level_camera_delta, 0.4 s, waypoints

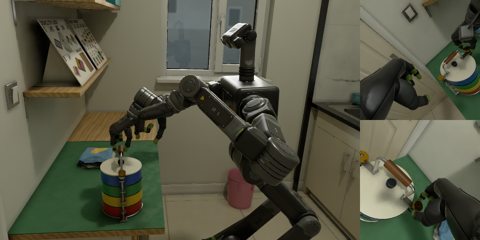R -219 492 1119, -2 100 4, -93 0 -36, 11, tips 15 29 124, 15 64 126, 7 45 63, -11 43 56, -22 42 51. L -95 360 915, -21 98 2, 97 21 -9, 26, tips 15 -18 124, 15 -75 125, 6 -44 74, -10 -40 66, -21 -39 60. Base. Camera 700, 1 31 95, 100 -3 0

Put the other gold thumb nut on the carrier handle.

R500501501498500499489t501510497i501489497m500500500r500500500l501500501 L500500500500500500499t500500500i500499500m500500499l500500500
